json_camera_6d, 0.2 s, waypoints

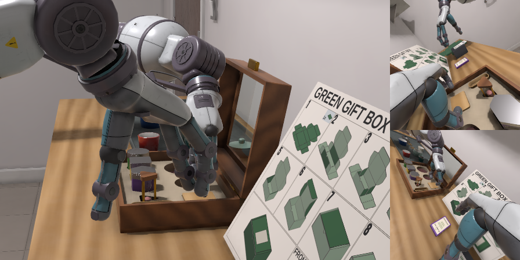R -55 78 715, -2 97 25, 74 -16 65, 119, tips 21 -14 152, 30 130 154, 6 130 155. L 7 93 1053, 0 100 9, -18 -9 98, 36, tips 23 -19 141, 23 -95 142, 9 -55 81. Base. Camera 423, 1 -97 -26
{"right": {"position": [-0.055, 0.078, 0.715], "rotation": [-0.669, -0.198, 0.717, 0.744, -0.158, 0.650], "gripper": 0.119, "thumb": [0.021, -0.014, 0.152], "index": [0.030, 0.130, 0.154], "middle": [0.006, 0.130, 0.155]}, "left": {"position": [0.007, 0.093, 1.053], "rotation": [-0.984, 0.015, -0.176, -0.177, -0.091, 0.980], "gripper": 0.036, "thumb": [0.023, -0.019, 0.141], "index": [0.023, -0.095, 0.142], "middle": [0.009, -0.055, 0.081]}, "base": [0.000, 0.000, 0.000]}

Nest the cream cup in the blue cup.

{"right": {"position": [-0.056, 0.078, 0.715], "rotation": [-0.668, -0.198, 0.717, 0.744, -0.158, 0.650], "gripper": 0.119, "thumb": [0.021, -0.013, 0.152], "index": [0.030, 0.130, 0.154], "middle": [0.006, 0.130, 0.155]}, "left": {"position": [-0.006, 0.045, 1.060], "rotation": [-0.962, 0.053, -0.266, -0.271, -0.161, 0.949], "gripper": 0.036, "thumb": [0.023, -0.019, 0.141], "index": [0.023, -0.095, 0.142], "middle": [0.009, -0.054, 0.092]}, "base": [0.000, 0.001, 0.000]}
